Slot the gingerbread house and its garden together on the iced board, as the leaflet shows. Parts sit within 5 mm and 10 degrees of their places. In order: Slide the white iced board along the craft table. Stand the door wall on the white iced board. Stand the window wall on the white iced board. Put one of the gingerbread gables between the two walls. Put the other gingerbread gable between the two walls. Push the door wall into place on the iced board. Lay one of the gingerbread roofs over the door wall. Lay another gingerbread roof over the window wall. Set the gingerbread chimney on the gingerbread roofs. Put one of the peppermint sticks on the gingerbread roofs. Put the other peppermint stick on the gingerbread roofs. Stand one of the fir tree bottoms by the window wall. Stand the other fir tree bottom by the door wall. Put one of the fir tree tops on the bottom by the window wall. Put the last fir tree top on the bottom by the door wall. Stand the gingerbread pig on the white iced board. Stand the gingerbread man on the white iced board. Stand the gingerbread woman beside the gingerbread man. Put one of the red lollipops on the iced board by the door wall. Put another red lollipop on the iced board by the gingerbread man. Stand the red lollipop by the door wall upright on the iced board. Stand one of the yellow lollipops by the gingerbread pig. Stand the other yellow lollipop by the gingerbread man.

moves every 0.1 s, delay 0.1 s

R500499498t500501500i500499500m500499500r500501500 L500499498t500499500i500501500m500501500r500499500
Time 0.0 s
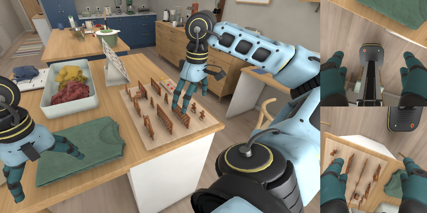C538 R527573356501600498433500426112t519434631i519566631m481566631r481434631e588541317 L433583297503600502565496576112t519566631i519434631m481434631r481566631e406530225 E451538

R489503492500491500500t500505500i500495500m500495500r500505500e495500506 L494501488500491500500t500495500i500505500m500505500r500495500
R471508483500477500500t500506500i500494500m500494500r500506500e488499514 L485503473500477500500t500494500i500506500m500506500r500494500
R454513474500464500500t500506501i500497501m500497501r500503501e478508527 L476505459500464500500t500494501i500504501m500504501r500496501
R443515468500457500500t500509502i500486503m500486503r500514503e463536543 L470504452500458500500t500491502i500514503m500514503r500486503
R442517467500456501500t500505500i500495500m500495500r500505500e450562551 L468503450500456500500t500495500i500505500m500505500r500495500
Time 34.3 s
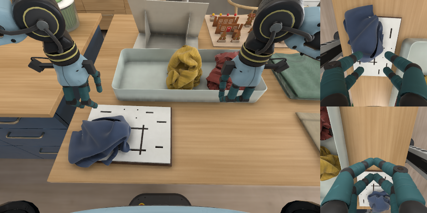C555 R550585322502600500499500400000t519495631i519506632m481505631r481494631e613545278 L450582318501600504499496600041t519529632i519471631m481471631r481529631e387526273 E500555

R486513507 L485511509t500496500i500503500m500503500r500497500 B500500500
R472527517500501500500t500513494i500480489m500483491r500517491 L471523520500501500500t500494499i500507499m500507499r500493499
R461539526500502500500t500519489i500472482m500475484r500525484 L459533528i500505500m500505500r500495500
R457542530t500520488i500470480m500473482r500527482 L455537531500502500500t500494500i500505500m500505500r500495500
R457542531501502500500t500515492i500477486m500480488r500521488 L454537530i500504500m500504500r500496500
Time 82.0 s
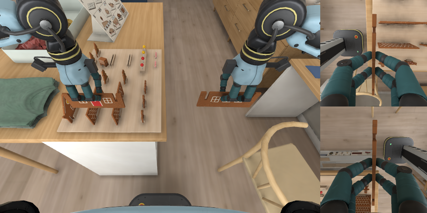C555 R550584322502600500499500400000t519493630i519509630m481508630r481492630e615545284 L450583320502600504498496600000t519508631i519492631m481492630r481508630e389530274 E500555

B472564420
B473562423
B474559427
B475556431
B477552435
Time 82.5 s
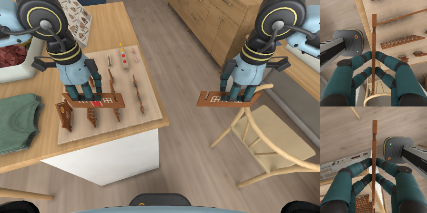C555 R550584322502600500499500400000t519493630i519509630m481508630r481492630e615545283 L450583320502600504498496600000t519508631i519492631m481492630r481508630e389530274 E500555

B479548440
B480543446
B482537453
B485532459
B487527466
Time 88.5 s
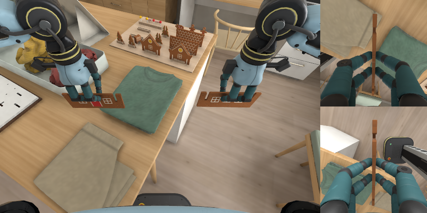C555 R550585322502600500499500400000t519493630i519509630m481508630r481492630e614545278 L450583319502600504498496600000t519508631i519492631m481492630r481508630e387530275 E500555

B498528493
B498532491
B498535490
B498539489
B497542489
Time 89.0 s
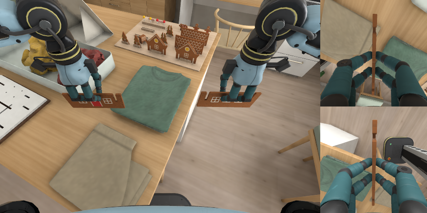C555 R550585322502600500499500400000t519493630i519509630m481508630r481492630e615545278 L450583320502600504498496600000t519508631i519492631m481492630r481508630e388530275 E500555

B497546488
B497549487
B497552485
B496555485
B496558484
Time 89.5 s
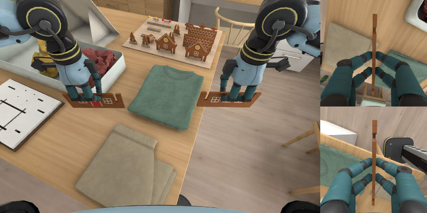C555 R550585322502600500499500400000t519493630i519509630m481508630r481492630e616545279 L450583320502600504498496600000t519508631i519492631m481492630r481508630e389530275 E500555

B496560484
B496562483
B496565483
B496567482
B496568481
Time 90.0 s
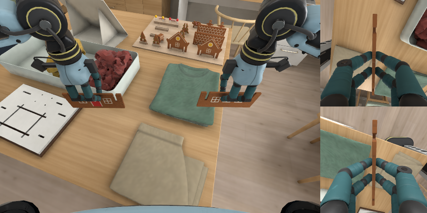C555 R550585322502600500499500400000t519493630i519509630m481508630r481492630e616545279 L450583320502600504498496600000t519508631i519492631m481492630r481508630e390530275 E500555

B496569481
B496571481
B496572481
B496573480
B496573480
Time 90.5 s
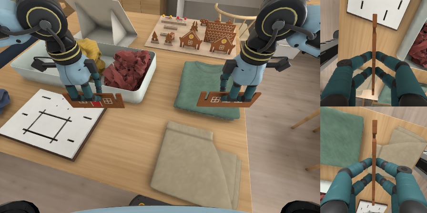C555 R550584322502600500499500400000t519493630i519509630m481508630r481492630e617545279 L450583320502600504498496600000t519508631i519492631m481492630r481508630e390530275 E500555

B496573480
B496573480
B496573480
B496573480
B495572481
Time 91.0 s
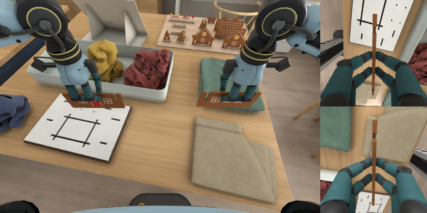C555 R550584322502600500499500400000t519493630i519509630m481508630r481492630e617545279 L450583320502600504498496600000t519508631i519492631m481492630r481508630e390530275 E500555

B495571481
B496569481
B497568481
B496566482
B496565483
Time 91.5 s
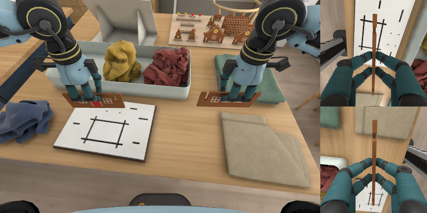C555 R550584322502600500499500400000t519493630i519509630m481508630r481492630e617545279 L450583320502600504498496600000t519508631i519492631m481492630r481508630e390530275 E500555

B496562483
B496560483
B496558484
B497555485
B497552486
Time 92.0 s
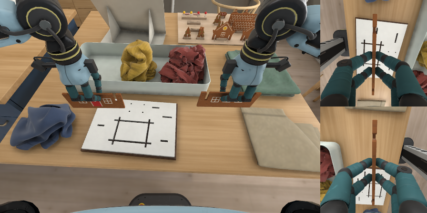C555 R551584322502600500499500400000t519493630i519509630m481508630r481492630e616545279 L451583320502600504498496600000t519508631i519492631m481492630r481508630e390530275 E500555

B497549487
B497546488
Rm500471479r500527483 B497542489
B497538489
B498535490
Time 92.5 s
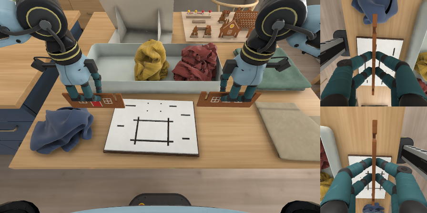C555 R551584322502600500499500400000t519493630i519509630m481507630r481492630e616545279 L451583320502600504498496600000t519508631i519492631m481492630r481508630e389530275 E500555

B498531491
B498527493
B498524494
B499520495
B499515496
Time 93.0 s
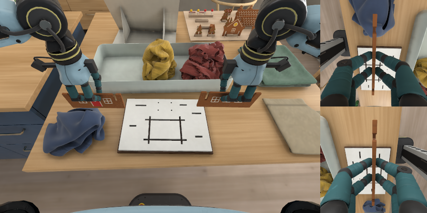C555 R551584322502600500499500400000t519493630i519509630m481508630r481492630e615545278 L451583320502600504498496600000t519508631i519492631m481492630r481508630e388530275 E500555

B499511497
B499507498
hold
hold
hold
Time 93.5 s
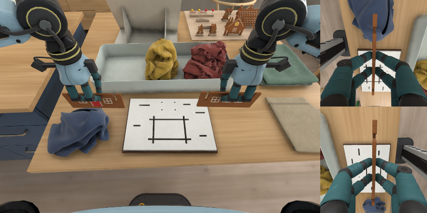C555 R551584322502600500499500400000t519493630i519509630m481508630r481492630e614545278 L451583320502600504498496600000t519508631i519492631m481492630r481508630e387530275 E500555

hold
hold
hold
B497497501
B489487504
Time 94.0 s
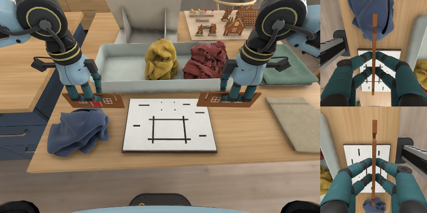C555 R550584322502600500499500400000t519493630i519509630m481508630r481492630e614545278 L451583319502600504498496600000t519508631i519492631m481492630r481508630e387530275 E500555

B479475508
B472466511
B470463511
B473467510
B481478507
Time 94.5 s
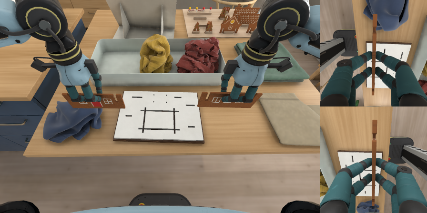C555 R551584322502600500499500400000t519493630i519509630m481508630r481492630e611545279 L451582319502600504498496600000t519508631i519492631m481492630r481508630e385530278 E500555

B492491503
hold
hold
hold
hold
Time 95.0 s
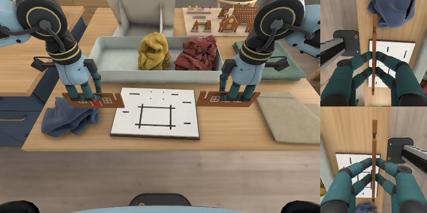C555 R551585322502600499499499400000t519493630i519509630m481507630r481492630e614545277 L451583320502600503498497600000t519508631i519492631m481492630r481508630e388530274 E500555

hold
hold
hold
L501502502
L516511507504501499500
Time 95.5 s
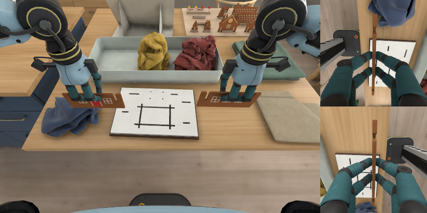C555 R550585322502600500499500400000t519493630i519509630m481507630r481492630e613545278 L450583320502600504498496600000t519508631i519492631m481492630r481508630e387530275 E500555

L533521513508501499500
L545530518511501499500
L551534521512501498500
L552535522513502497500
L552535522513502497500t500484493i500530479m500529480r500471480e537505532
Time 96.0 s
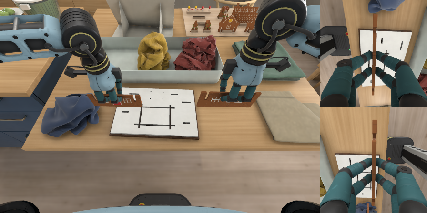C555 R550585322502600500499500400000t519493630i519509630m481507630r481492630e613545278 L465593327503599515499485599000t519508631i519493630m481492630r481508630e395530284 E500555

L551533521513502497500e540505530
L550532521513502497500
L549533520513502497500
L546535518512501497500
L537537515509501498500
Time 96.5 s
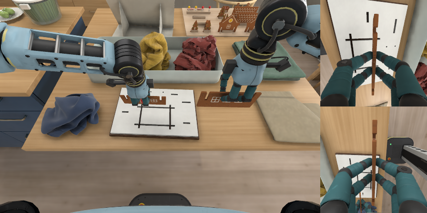C555 R550584322502600500499500400000t519493630i519509630m481507630r481492630e613545278 L486607336506595531501468595000t518509631i519493630m481492630r481508630e412533297 E500555

L526536511t500483492i500529480
L514526506
hold
L501504499
hold
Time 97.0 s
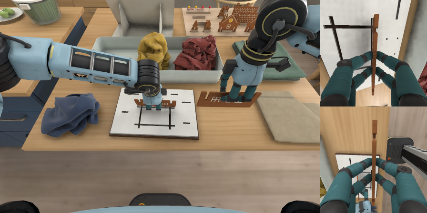C555 R550584322502600500499500400000t519493630i519509630m481507630r481492630e613545278 L495619340507593537501463593000t518509631i519493630m481492630r481508631e423540302 E500555

hold
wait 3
L498499499
Lt500482491i500528481
hold
hold
